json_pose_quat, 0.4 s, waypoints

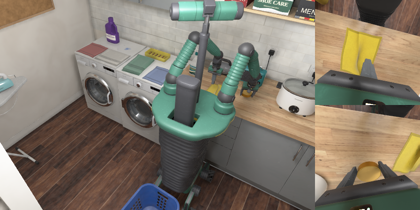R 435 -282 994, 36 11 -93, -28 96 1, 76. L 440 4 1002, 0 0 -100, 3 100 0, 0. Base. Camera -1247 -437 2205, 65 38 -66, 51 -86 1
{"right": {"position": [0.435, -0.282, 0.994], "rotation": [0.188, -0.136, 0.972, 0.029], "gripper": 0.076}, "left": {"position": [0.440, 0.004, 1.002], "rotation": [0.002, 0.015, 1.000, 0.002], "gripper": 0.000}, "base": [0.000, 0.000, 0.000]}

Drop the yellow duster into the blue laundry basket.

{"right": {"position": [0.435, -0.281, 0.995], "rotation": [0.188, -0.137, 0.972, 0.029], "gripper": 0.066}, "left": {"position": [0.440, -0.016, 0.989], "rotation": [0.001, 0.015, 1.000, 0.002], "gripper": 0.046}}
